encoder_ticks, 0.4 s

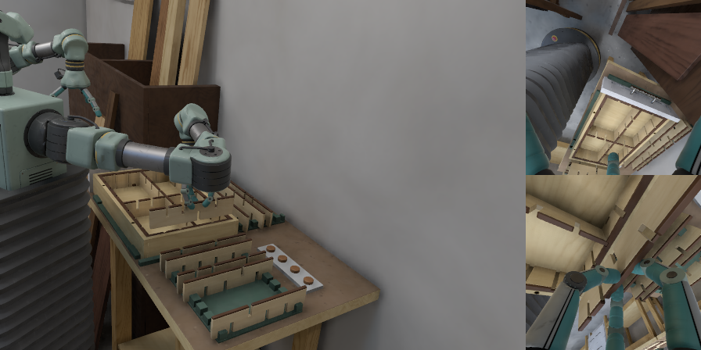R joints 82 81 -73 131 -148 149 -71, 293 -433 142, -15 -23 -96, -47 -84 27, 22, tips 0 1 139, 21 19 147, -21 18 148. L joints 102 39 -74 112 -124 138 52, 423 170 265, 0 0 -100, 89 45 0, 142, tips 0 109 127, 95 -55 129, -95 -55 129. Torso joints 378. Base. Camera -713 -1085 715, 85 38 -37, 44 -89 11
2981,2967,1213,3544,367,3741,1238,22,0,1,139,21,19,147,-21,18,148,3209,2486,1209,3323,638,3613,2642,142,0,109,127,95,-55,129,-95,-55,129,378,0,0,2048

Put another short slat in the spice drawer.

3000,2855,1159,3530,400,3699,1375,18,0,23,119,16,0,142,-13,-2,141,3192,2487,1217,3333,627,3613,2647,142,0,109,127,96,-55,128,-96,-55,128,386,0,0,2048
